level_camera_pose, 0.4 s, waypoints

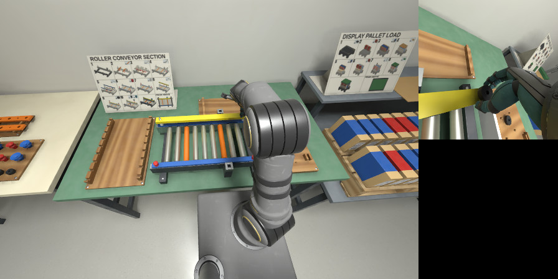R 172 532 522, -1 100 -1, 68 1 74, 36, tips 13 15 104, 20 64 105, 6 63 105. Base. Camera 1466, 0 82 57, 100 0 0
R543633380499600499568501574036t500500500i500500500m500500500 B500500500

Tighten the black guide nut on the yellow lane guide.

R543633380500600499502501600035
